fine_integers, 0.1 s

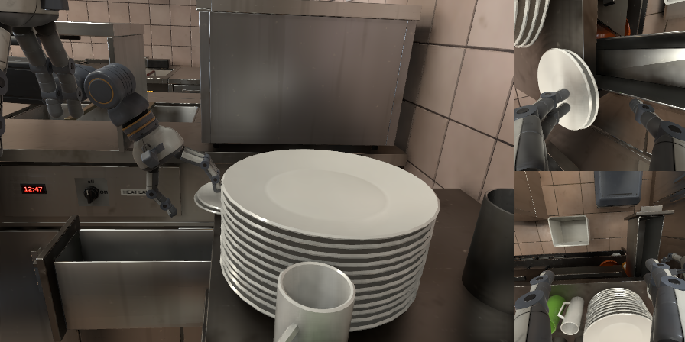R 583 -222 1149, 0 0 -100, 0 100 0, 126, tips 0 -75 146, 12 74 147, -12 74 147. L 708 52 935, 54 -1 -84, -84 1 -54, 86, tips 0 53 146, 12 -50 147, -12 -50 147. Camera 774 -590 1244, 8 93 -37, 100 -7 4
58274,-22163,114879,-10,-31413,-5,12610,0,-7487,14559,1151,7361,14675,-1152,7361,14675,70780,5171,93502,-18875,19080,-5643,8588,0,5256,14590,1151,-5041,14662,-1152,-5042,14707

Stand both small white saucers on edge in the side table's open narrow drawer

58266,-22163,114865,-9,-31423,-2,12610,0,-7487,14560,1152,7360,14675,-1151,7360,14675,71220,5123,93760,-18237,18461,-6411,6272,0,3965,14590,1151,-3815,14667,-1151,-3943,14708
